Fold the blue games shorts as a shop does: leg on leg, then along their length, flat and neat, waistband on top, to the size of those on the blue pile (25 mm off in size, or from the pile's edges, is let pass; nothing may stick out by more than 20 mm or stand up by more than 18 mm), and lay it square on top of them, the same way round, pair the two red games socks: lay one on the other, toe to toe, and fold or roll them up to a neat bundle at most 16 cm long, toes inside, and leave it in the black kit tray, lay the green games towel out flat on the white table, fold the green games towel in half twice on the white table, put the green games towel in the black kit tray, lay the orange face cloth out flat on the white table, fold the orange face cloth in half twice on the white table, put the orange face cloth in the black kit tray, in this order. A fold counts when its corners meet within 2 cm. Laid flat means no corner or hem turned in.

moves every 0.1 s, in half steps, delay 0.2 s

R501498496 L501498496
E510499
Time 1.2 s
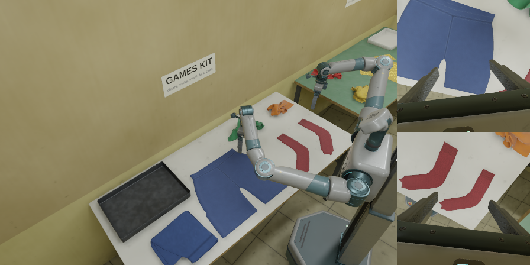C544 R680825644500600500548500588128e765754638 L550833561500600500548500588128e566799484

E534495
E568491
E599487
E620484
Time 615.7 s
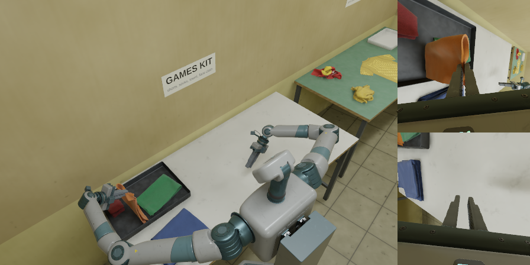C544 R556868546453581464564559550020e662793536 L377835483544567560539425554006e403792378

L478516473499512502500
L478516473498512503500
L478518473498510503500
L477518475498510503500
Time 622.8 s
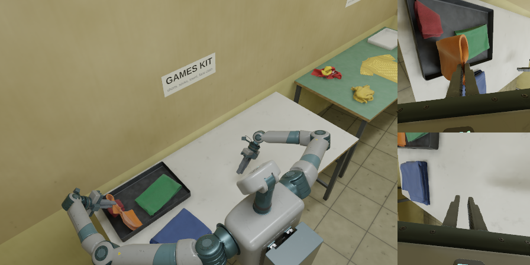C544 R540868534453581464564559550020e647793524 L363840469546578543557437553006e388789376

L537498523e501500506 B501517500
L537498523 B500517500
L537498523 B500517500
L537496523 B500517501
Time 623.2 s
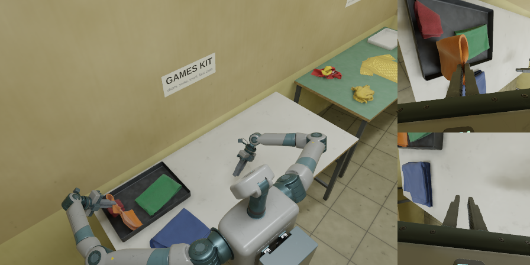C544 R534868530453581464564559550020e641793520 L363840470546578543557437553006e382790371

L537498523 B500516501
L536498525 B500516500
L537498523 B500516500
L535498524 B500516500
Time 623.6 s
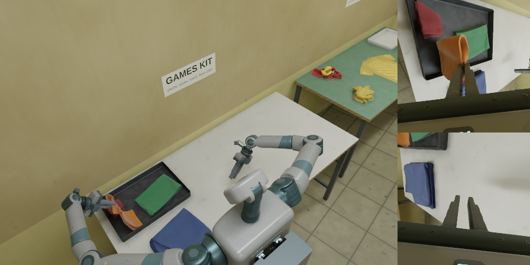C544 R528868525454581464563559550020e635793516 L363840469546578543557437553006e376790367

L534498521 B501516500
L534496521 B501515500
L531498521 B500514500
L531498521 B500514500
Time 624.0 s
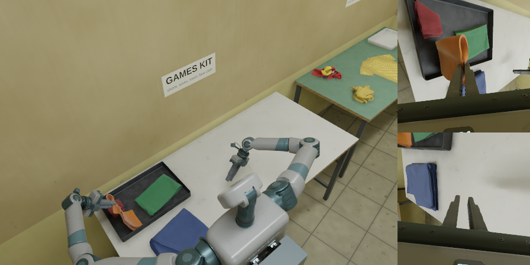C544 R522868521453581464563559550020e629793512 L363840469546578543557437553006e371792364

L531496519 B500514500
L528496516 B500513500
L526498515 B500512500
L525498517 B500511500
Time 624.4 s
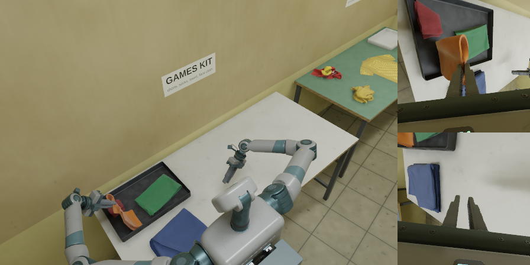C544 R517868518453581464563559550020e624793508 L363840469546578543557437553006e366792362

L523498515 B500510500
L522498514 B500509500
L520498510e500496513 B501508500
L517498508 B501507500
